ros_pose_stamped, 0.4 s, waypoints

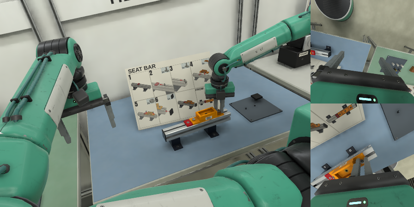R 564 32 961, 0 1 -100, -44 -90 -1, 12. L 419 533 1178, 0 0 -100, 0 100 0, 110. Base. Camera -79 482 1520, 81 -23 -54, -36 -92 -15
right_pose: {position: {x: 0.5637, y: 0.0316, z: 0.9611}, orientation: {x: -0.974, y: 0.226, z: -0.001, w: 0.005}}
right_gripper: {position: 0.0122}
left_pose: {position: {x: 0.4193, y: 0.5334, z: 1.1782}, orientation: {x: 0.000, y: -1.000, z: 0.001, w: 0.001}}
left_gripper: {position: 0.1100}
base: {forward: 0.0000, left: 0.0000, turn_left: 0.000}

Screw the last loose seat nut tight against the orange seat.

right_pose: {position: {x: 0.5642, y: 0.0315, z: 0.9621}, orientation: {x: -0.859, y: 0.512, z: -0.002, w: 0.003}}
right_gripper: {position: 0.0000}
left_pose: {position: {x: 0.4189, y: 0.5336, z: 1.1785}, orientation: {x: 0.000, y: -1.000, z: 0.000, w: 0.000}}
